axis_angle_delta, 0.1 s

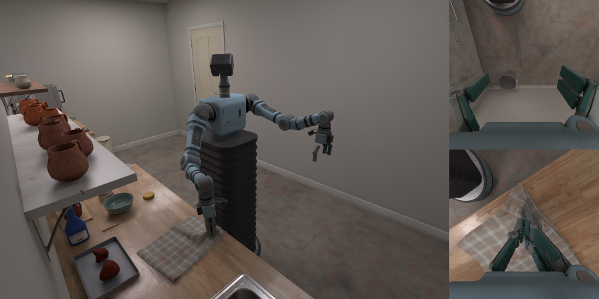R 423 -465 949, 4 4 -100, 87 -50 1, 2. L 552 211 1112, 0 0 -100, 0 100 0, 120. Camera 1102 -954 1678, -70 60 -39, 67 74 -4

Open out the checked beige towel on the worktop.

right position: -0.1 -0.1 2.9; rotation: 0.95 -0.30 0.00 3.5; gripper: 0.4
left position: -0.1 0.1 0.0; rotation: -0.27 -0.96 0.07 0.1
